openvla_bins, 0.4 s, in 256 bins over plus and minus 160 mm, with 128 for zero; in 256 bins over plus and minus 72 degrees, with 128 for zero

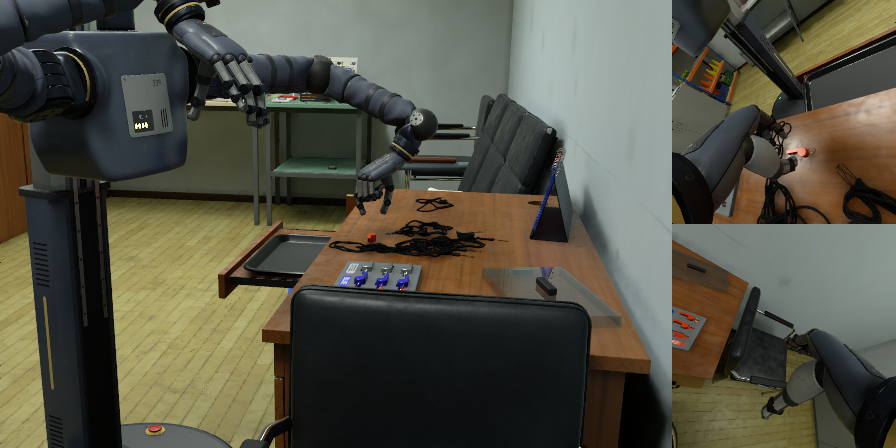R -156 -156 1104, -1 97 24, 89 12 -45, 96, tips 15 -12 123, 21 106 124, 4 106 125, -13 107 122, -28 104 102. L 86 -35 1778, -1 97 24, 98 -4 20, 19, tips 15 -23 124, 15 -71 126, 6 -43 74, -10 -40 66, -21 -39 60. Base. Camera 1234, 1 -97 -24

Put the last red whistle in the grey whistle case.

128 128 128 128 128 128 255 128 128 128 128 128 128 128 128 128 128 128 128 128 128 128 127 136 131 127 154 134 50 128 128 128 128 128 128 128 128 128 128 128 128 128 128 128 128 128 128
